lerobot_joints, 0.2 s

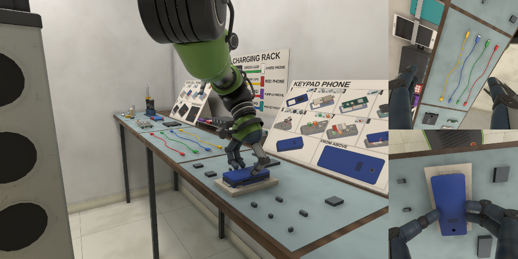R joints -28 -3 79 -29 -104 -47, 362 -132 34, 0 0 -100, 26 96 0, 39, tips 0 -30 129, 12 27 131, -12 27 131. L joints 1 58 12 -1 -115 -2, 636 237 218, -10 0 -100, -100 0 10, 126, tips 0 75 145, 12 -74 147, -12 -74 147. Torso joints 817. Base. Camera -132 -477 280, 66 72 -21, 74 -68 -2
{"right_j1.pos": -27.7, "right_j2.pos": -3.4, "right_j3.pos": 78.9, "right_j4.pos": -28.9, "right_j5.pos": -103.6, "right_j6.pos": -46.8, "right_grip.pos": 31, "right_thumb_x.pos": 0.0, "right_thumb_y.pos": -29.6, "right_thumb_z.pos": 129.1, "right_index_x.pos": 11.5, "right_index_y.pos": 27.0, "right_index_z.pos": 130.6, "right_middle_x.pos": -11.5, "right_middle_y.pos": 26.9, "right_middle_z.pos": 130.8, "left_j1.pos": 1.4, "left_j2.pos": 57.7, "left_j3.pos": 12.1, "left_j4.pos": -1.1, "left_j5.pos": -115.3, "left_j6.pos": -1.6, "left_grip.pos": 100, "left_thumb_x.pos": 0.0, "left_thumb_y.pos": 75.2, "left_thumb_z.pos": 145.4, "left_index_x.pos": 11.5, "left_index_y.pos": -74.1, "left_index_z.pos": 146.5, "left_middle_x.pos": -11.5, "left_middle_y.pos": -74.1, "left_middle_z.pos": 146.5, "t1.pos": 816.8, "forward.pos": 0.0, "left.pos": 0.0, "turn_left.pos": 0.0}

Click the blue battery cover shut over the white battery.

{"right_j1.pos": -27.7, "right_j2.pos": -3.3, "right_j3.pos": 78.5, "right_j4.pos": -28.9, "right_j5.pos": -103.2, "right_j6.pos": -46.6, "right_grip.pos": 20, "right_thumb_x.pos": 0.0, "right_thumb_y.pos": -23.7, "right_thumb_z.pos": 127.1, "right_index_x.pos": 11.5, "right_index_y.pos": 22.8, "right_index_z.pos": 129.4, "right_middle_x.pos": -11.5, "right_middle_y.pos": 22.8, "right_middle_z.pos": 129.6, "left_j1.pos": 1.4, "left_j2.pos": 57.7, "left_j3.pos": 12.1, "left_j4.pos": -1.1, "left_j5.pos": -115.4, "left_j6.pos": -1.6, "left_grip.pos": 100, "left_thumb_x.pos": 0.0, "left_thumb_y.pos": 75.2, "left_thumb_z.pos": 145.4, "left_index_x.pos": 11.5, "left_index_y.pos": -74.1, "left_index_z.pos": 146.5, "left_middle_x.pos": -11.5, "left_middle_y.pos": -74.1, "left_middle_z.pos": 146.5, "t1.pos": 816.8, "forward.pos": -0.2, "left.pos": 0.1, "turn_left.pos": 0.0}
